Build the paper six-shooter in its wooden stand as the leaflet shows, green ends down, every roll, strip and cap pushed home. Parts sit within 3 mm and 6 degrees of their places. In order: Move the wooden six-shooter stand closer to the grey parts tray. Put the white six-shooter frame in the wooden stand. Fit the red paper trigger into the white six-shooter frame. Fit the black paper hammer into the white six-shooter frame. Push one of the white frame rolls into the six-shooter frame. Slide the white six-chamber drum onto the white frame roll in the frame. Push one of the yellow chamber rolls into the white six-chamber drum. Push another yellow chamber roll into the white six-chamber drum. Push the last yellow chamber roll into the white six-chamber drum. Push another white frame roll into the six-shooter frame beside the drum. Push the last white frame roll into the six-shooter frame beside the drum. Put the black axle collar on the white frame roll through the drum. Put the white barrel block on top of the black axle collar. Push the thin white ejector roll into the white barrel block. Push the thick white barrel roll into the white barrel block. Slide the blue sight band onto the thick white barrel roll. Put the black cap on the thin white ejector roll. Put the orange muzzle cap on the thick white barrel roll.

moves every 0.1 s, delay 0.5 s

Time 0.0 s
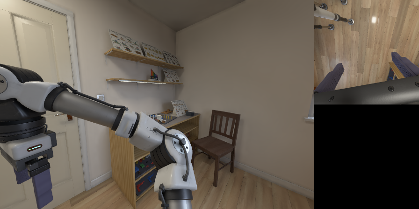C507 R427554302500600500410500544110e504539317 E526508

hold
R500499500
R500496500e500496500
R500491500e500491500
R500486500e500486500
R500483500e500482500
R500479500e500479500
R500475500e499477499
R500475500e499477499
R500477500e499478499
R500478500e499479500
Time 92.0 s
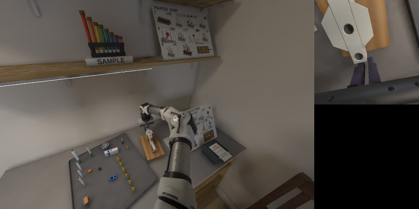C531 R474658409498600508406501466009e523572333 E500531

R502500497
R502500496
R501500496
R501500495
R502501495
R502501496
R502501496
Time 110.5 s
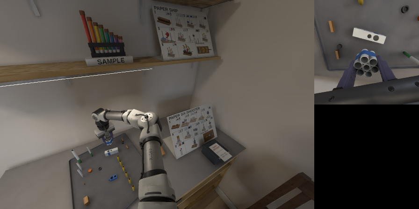C531 R412651379500600500434500425045e488576337 E500531

R546480510499509500500e533487491
R546479510499509499500e531487489
R546479508500509499500e530487488
R546479507500509499500e530487486
R547479506500508500500e530488485
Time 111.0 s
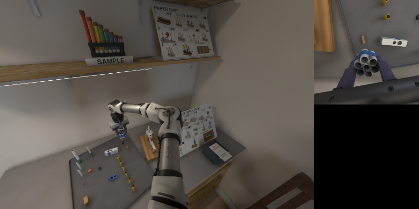C531 R437639384500600500423500437045e510567335 E500531

R546479507500508500500e526489486
R543481508499508500500e521490487
R534486507499507500500
R525491505500505500500
R515502503
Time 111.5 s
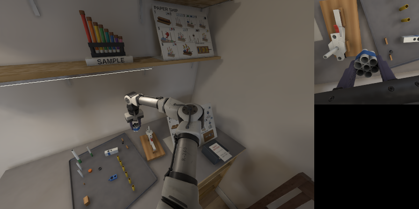C531 R462628388500600500413500451045e527560329 E500531

R506510501500501499500
R501509501
hold
hold
hold
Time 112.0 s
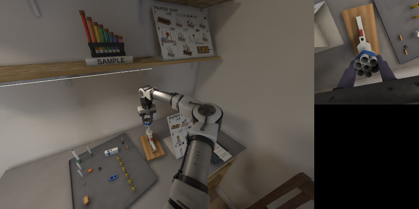C531 R480620391500600500408500462045e538556322 E500531

R500501500
R500503501
R500505501
R500506501
R501506501
R501505500
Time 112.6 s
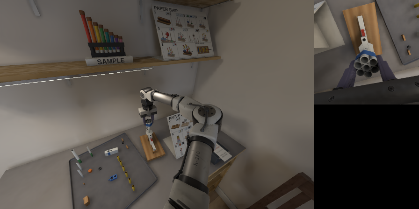C531 R481623391500600500408500462045e538557322 E500531

R500504500
hold
hold
hold
R501507500e500500500
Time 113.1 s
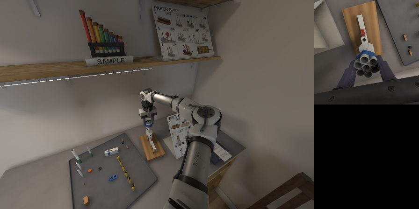C531 R481626392500600499408500462045e538559323 E500531

R501516500e501505501
R500522500e501510502
R499523500e501511502
R499521500e500509502
R500516500
R500509500
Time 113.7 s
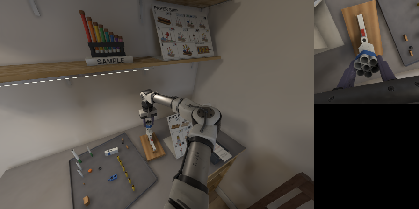C531 R482628392501600500407500462045e539560323 E500531

R500503500
hold
hold
R500501500
R499502500
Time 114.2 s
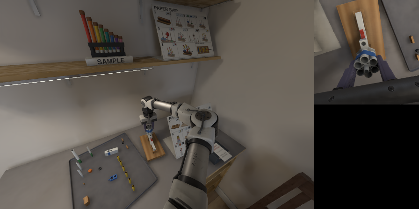C531 R481639392501600499407500462045e539564324 E500531

R499503500
R500503500
R500503500
hold
R500500500
hold
